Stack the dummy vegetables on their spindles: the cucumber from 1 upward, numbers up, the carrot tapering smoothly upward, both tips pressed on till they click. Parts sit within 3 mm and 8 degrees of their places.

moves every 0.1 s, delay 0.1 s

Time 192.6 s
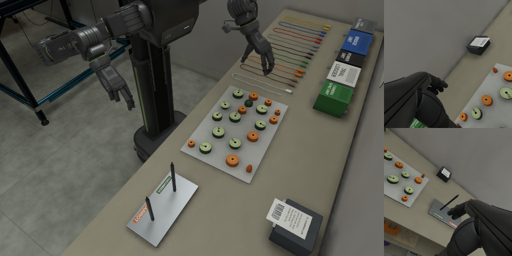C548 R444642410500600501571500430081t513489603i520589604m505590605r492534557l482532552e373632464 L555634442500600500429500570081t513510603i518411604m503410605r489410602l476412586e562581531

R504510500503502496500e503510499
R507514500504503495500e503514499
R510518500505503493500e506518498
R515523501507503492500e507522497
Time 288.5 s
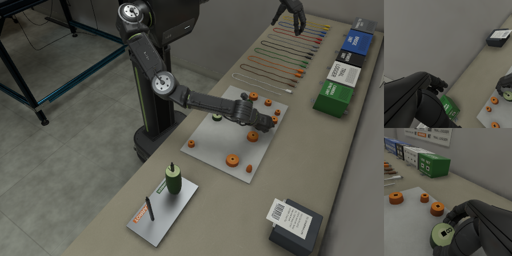C548 R572700434507588547599500484039t513512604i520563605m505564605r492534551l482533546e476656443 L583614471500600500429500570081t513510603i518411604m503410605r489410602l476412586e574575563

R495461498499502499500e490485486
R487451491500507500500e479482480
R477447483500512500500r500501498l500501499
R465450473500517500500
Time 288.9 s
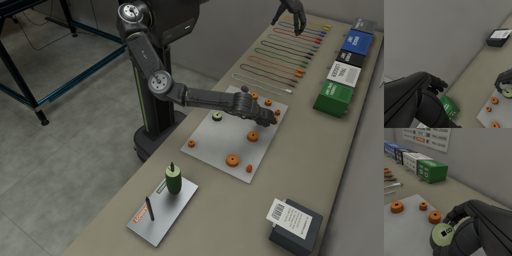C548 R571690433509588546598500481039t513512604i520563605m505564605r492534549l482534544e472652439 L583614471500600500429500570081t513510603i518411604m503410605r489410602l476412586e574575563

R455457465501520500500
R450463460501522500500
R448467459501523500500r499501499
R449470459500524500500
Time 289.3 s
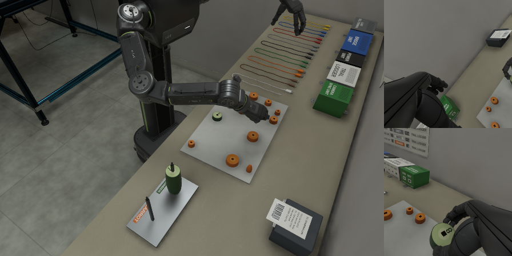C548 R559675423518588543592500462039t513512604i520563605m505564605r492535548l482535543e457647431 L583614471500600500429500570081t513510603i518411604m503410605r489410602l476412586e574575563

R450471460500524500500
R452472461500524500500e455484493
R453473462500525500500e458483495
R453476462500525500500e460483497
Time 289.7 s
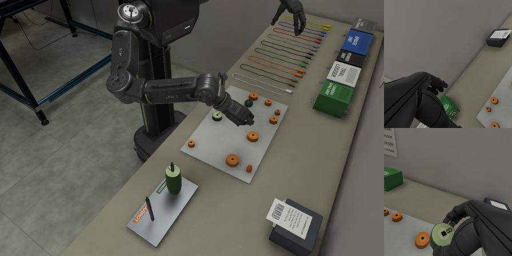C548 R543666410529588537579500439039t513512604i520563605m505564605r491535547l482535543e441643427 L583614471500600500429500570081t513510603i518411604m503410605r489410602l476412586e574575563

R453478463500525500500
R452480462500525500500
R452481462500525500500
R450483460500524500500
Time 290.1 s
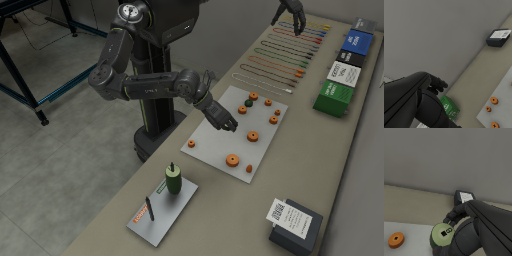C548 R529659397538588527559500419039t513512604i520563605m505564605r491535547l482535543e428638427 L583614471500600500429500570081t513510603i518411604m503410605r489410602l476412586e574575563

R449486459500524500500
R447488457500524500500
R446490456500525500500
R445493455500524500500
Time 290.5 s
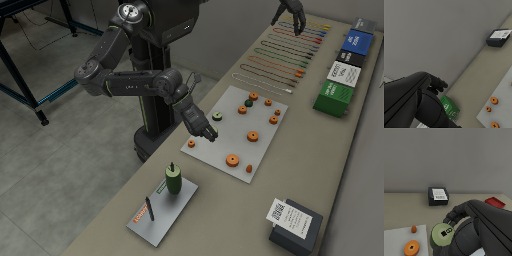C548 R513654383544588517535500406039t513512604i520563605m505564605r491535547l482535543e417634428 L583614471500600500429500570081t513510603i518411604m503410605r489410602l476412586e574575563

R445496456500522500500
R448499458500519501500
R453500463499515501500
R464503471499511501500
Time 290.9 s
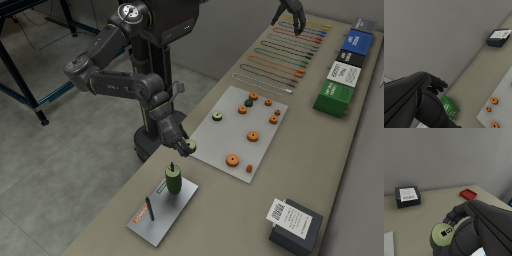C548 R495653368547588506511501401039t513512604i520563605m505564605r491535547l482535543e410632430 L583614471500600500429500570081t513510603i518411604m503410605r489410602l476412586e574575563

R475506480
R485505489
hold
hold
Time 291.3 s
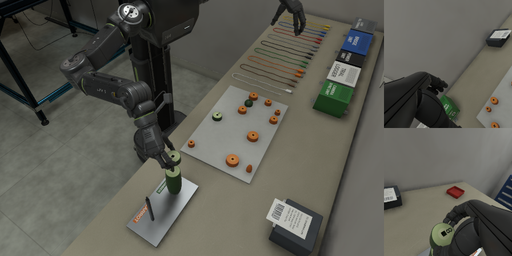C548 R486654360547588501502500400039t513512604i520563605m505564605r491535547l482535543e407631431 L583614470500600500429500570081t513510603i518411604m503410605r489410602l476412586e574575563

hold
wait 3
R501499502
R502499503e500497500
hold
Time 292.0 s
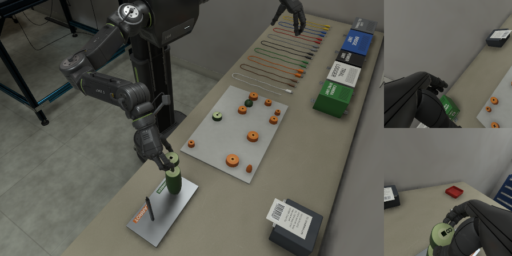C548 R485655360547588501501500400039t513512604i520563605m505564605r491535547l482535543e407631432 L583614470500600500429500570081t513510603i518411604m503410605r489410602l476412586e574575563

Rt502514498r500501500
hold
hold
hold
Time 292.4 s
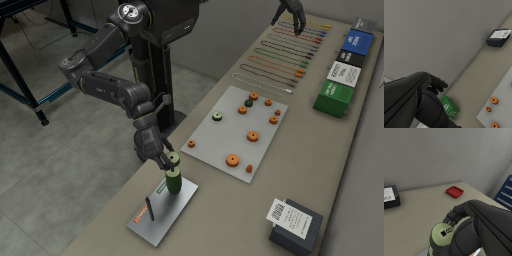C548 R485655360547588500501500400039t514512604i520563605m505563605r491536547l482535543e407630432 L583614471500600500429500570081t513510603i518411604m503410605r489410602l476412586e574575563

R500500501500500501500
R499501500500499503500
R500504500
R500507501
R500509501
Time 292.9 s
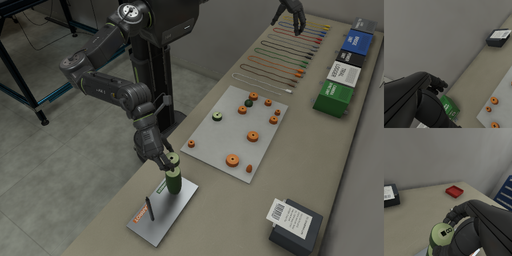C548 R485655360545589501502500400039t514512604i520563605m505563605r491536547l482535543e407630431 L583614471500600500429500570081t513510603i518411604m503410605r489410602l476412586e574575563

R499510502
R499511502
R500513502
R500516501
